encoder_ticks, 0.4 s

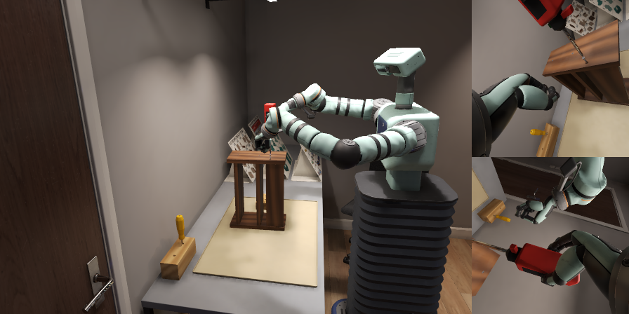R joints 93 28 -57 100 59 -90 32, 532 74 538, 83 -22 -51, 34 93 16, 36, tips 0 13 103, 18 60 106, 5 64 106. L joints 71 62 -47 91 108 -79 26, 557 199 408, 4 -3 -100, -77 64 -5, 0, tips 29 -54 86, 17 -35 53, 5 -33 53. Torso joints 370. Base. Camera 370 1484 821, 21 -93 -31, -98 -21 -4
3110,2371,1404,3188,2719,1022,2409,36,0,13,103,18,60,106,5,64,106,2851,2748,1517,3087,3275,1148,2344,0,29,-54,86,17,-35,53,5,-33,53,370,0,0,2048

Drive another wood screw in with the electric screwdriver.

3110,2371,1404,3186,2718,1024,2406,21,5,35,99,17,46,102,4,57,104,2851,2748,1517,3088,3275,1148,2345,0,29,-54,86,17,-35,54,5,-34,53,370,0,0,2048
